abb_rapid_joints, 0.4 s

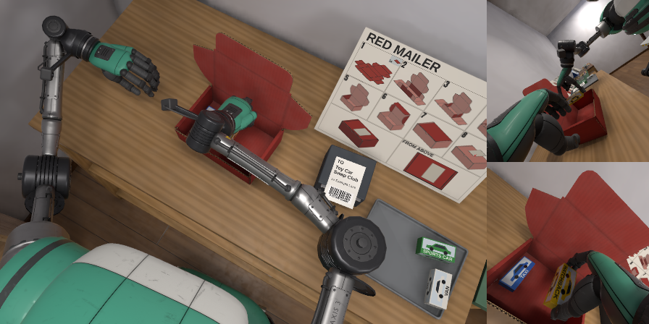R joints 98 5 -85 87 46 -92 85, 553 107 127, 5 -1 -100, 99 -10 5, 77, tips 15 -1 125, 24 91 125, 6 91 126, -10 43 56, -22 42 51. L joints 55 38 4 59 104 -114 -76, 530 336 151, 2 -58 -81, -3 81 -58, 44, tips 15 -18 124, 21 -76 125, 4 -77 126, -13 -77 121, -27 -79 109. Torso joints 182. Base. Camera 200 -77 960, 31 13 -94, 43 -90 2
T_ROB_R: MoveAbsJ [97.9,4.7,-85.5,86.6,46.2,-91.5,85.5], vmax, fine, tool0;
T_ROB_R: g_MoveTo 77.3;
T_ROB_R: Set_thumb [15.1,-1.3,125.3];
T_ROB_R: Set_index [23.9,90.8,125.5];
T_ROB_R: Set_middle [6.3,91.2,125.6];
T_ROB_R: Set_ring [-10.4,43.1,55.6];
T_ROB_R: Set_little [-22.0,41.6,50.7];
T_ROB_L: MoveAbsJ [55.2,37.7,4.1,59.3,103.6,-114.2,-76.4], vmax, fine, tool0;
T_ROB_L: g_MoveTo 43.8;
T_ROB_L: Set_thumb [15.0,-17.7,124.2];
T_ROB_L: Set_index [20.8,-76.2,125.1];
T_ROB_L: Set_middle [4.1,-76.8,125.6];
T_ROB_L: Set_ring [-12.7,-76.9,121.5];
T_ROB_L: Set_little [-27.1,-78.7,109.2];
Set_torso [182.0];
Set_base [0.0,0.0,0.0];

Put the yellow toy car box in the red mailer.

T_ROB_R: MoveAbsJ [92.9,-5.2,-91.3,73.4,40.8,-86.2,89.8], vmax, fine, tool0;
T_ROB_R: g_MoveTo 62.6;
T_ROB_R: Set_thumb [15.9,12.1,126.9];
T_ROB_R: Set_index [23.2,83.2,126.3];
T_ROB_R: Set_middle [6.1,84.6,125.3];
T_ROB_R: Set_ring [-10.2,42.6,55.6];
T_ROB_R: Set_little [-21.6,41.6,50.7];
T_ROB_L: MoveAbsJ [55.2,37.7,4.2,59.5,103.7,-114.2,-76.3], vmax, fine, tool0;
T_ROB_L: g_MoveTo 44.4;
T_ROB_L: Set_thumb [15.2,-16.9,123.8];
T_ROB_L: Set_index [20.8,-76.4,125.1];
T_ROB_L: Set_middle [4.1,-76.9,125.1];
T_ROB_L: Set_ring [-12.8,-76.4,121.4];
T_ROB_L: Set_little [-27.1,-78.6,109.2];
Set_base [0.1,0.1,0.0];
